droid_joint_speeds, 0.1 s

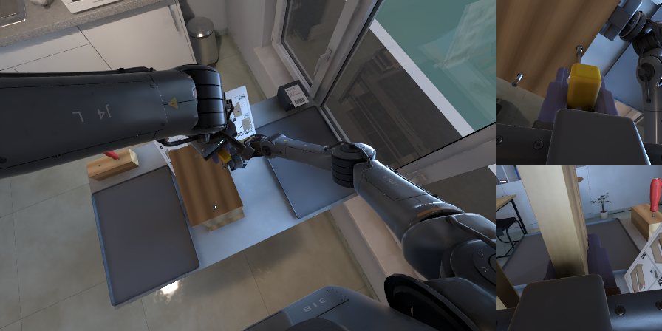R joints 43 20 -85 46 -8 63 37, 505 11 220, 2 100 1, 100 -2 0, 20. L joints 129 -7 -132 100 -39 31 -143, 435 -37 445, 0 1 -100, 34 -94 -1, 26. Torso joints 657. Base. Camera 209 -21 963, 30 -13 -94, -40 -92 0

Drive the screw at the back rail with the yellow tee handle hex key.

[0.00, 0.00, 0.00, -0.01, 0.00, 0.00, 0.00, 1.00, 0.03, 0.02, 0.01, -0.01, -0.01, 0.04, -0.02, 1.00, 0.001, 0.000, 0.000, 0.00]
